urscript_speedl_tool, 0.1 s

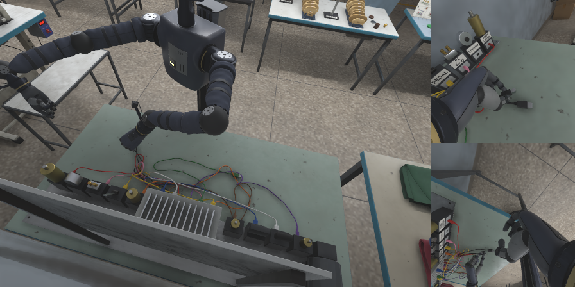R -679 709 620, 85 34 -41, -31 94 15, 10, tips 18 29 107, 18 65 108, 6 43 74, -10 41 66, -22 40 59. L -357 817 550, -22 94 26, 77 0 64, 1, tips 16 -35 124, 16 -56 125, 6 -45 63, -10 -42 56, -22 -41 51. Base. Camera 862, 4 82 57, 100 -5 0

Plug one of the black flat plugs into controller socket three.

speedl(in_tool([0.000, 0.000, 0.000, 0.00, 0.00, 0.00]), a=5) # right
rq_move(227) # right
set_thumb([0.000, 0.000, 0.000]) # right
set_index([0.000, 0.000, 0.000]) # right
set_middle([0.000, 0.000, 0.000]) # right
set_ring([0.000, 0.000, 0.000]) # right
set_little([0.000, 0.000, 0.000]) # right
speedl(in_tool([-0.001, 0.024, -0.012, 0.03, 0.02, 0.25]), a=5) # left
rq_move(255) # left
set_thumb([0.000, 0.000, 0.000]) # left
set_index([0.000, 0.000, 0.000]) # left
set_middle([0.000, 0.000, 0.000]) # left
set_ring([0.000, 0.000, 0.000]) # left
set_little([0.000, 0.000, 0.000]) # left
set_base([0.000, 0.000, 0.00])
